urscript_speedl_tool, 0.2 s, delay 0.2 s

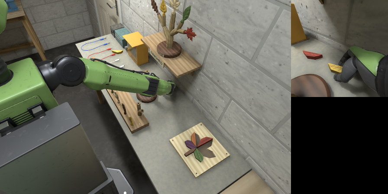R 128 963 884, -34 88 32, 68 0 73, 21, tips 15 22 124, 15 72 126, 6 43 74, -10 41 66. Base. Camera 986, 0 77 64, 100 0 0

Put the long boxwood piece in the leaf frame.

speedl(in_tool([0.000, 0.000, 0.000, 0.00, 0.00, 0.00]), a=5)
rq_move(210)
set_thumb([0.000, 0.018, 0.000])
set_index([0.001, -0.020, 0.004])
set_middle([0.000, 0.000, 0.000])
set_ring([0.000, 0.000, 0.000])
set_base([0.000, 0.000, 0.00])
